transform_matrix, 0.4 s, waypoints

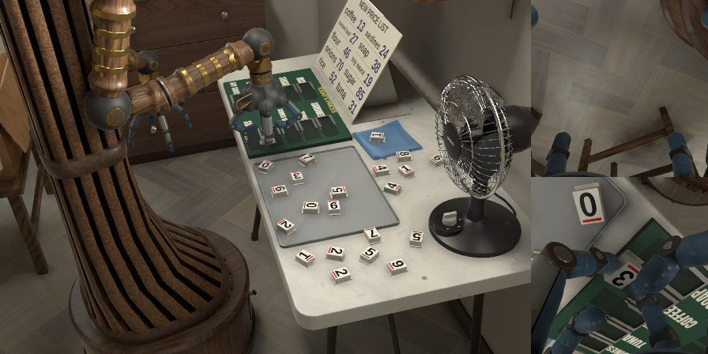R 363 -166 806, 1 -1 -100, 31 95 0, 24, tips 0 -15 175, 34 0 132, -1 29 183, -34 0 132. L 198 419 567, 0 0 -100, 0 -100 0, 195, tips 0 110 179, 110 0 179, 0 -110 179, -110 0 179. Base. Camera -242 -1572 1774, 31 75 -58, 90 -44 -8
right matrix: -0.950 0.311 0.006 0.363 0.311 0.950 -0.007 -0.166 -0.008 -0.005 -1.000 0.806; gripper: 0.024; thumb: 0.000 -0.015 0.175; index: 0.034 0.000 0.132; middle: -0.001 0.029 0.183; ring: -0.034 0.000 0.132
left matrix: 1.000 0.000 -0.001 0.198 0.000 -1.000 0.001 0.419 -0.001 -0.001 -1.000 0.567; gripper: 0.195; thumb: 0.000 0.110 0.179; index: 0.110 0.000 0.179; middle: 0.000 -0.110 0.179; ring: -0.110 0.000 0.179
base: 0.000 0.000 0.000

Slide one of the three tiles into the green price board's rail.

right matrix: -0.971 0.239 -0.002 0.345 0.239 0.971 0.002 -0.122 0.003 0.002 -1.000 0.787; gripper: 0.009; thumb: 0.000 -0.012 0.173; middle: -0.001 0.023 0.181
